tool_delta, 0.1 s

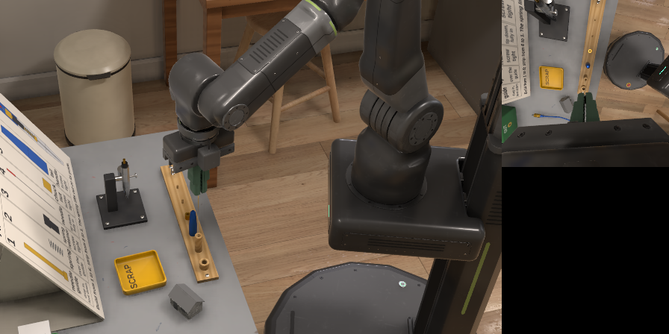R -42 1015 1025, 0 100 0, 85 0 52, 2. Camera 1991, 3 69 73, 100 -5 0

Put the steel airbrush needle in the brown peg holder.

R500500513500500500498
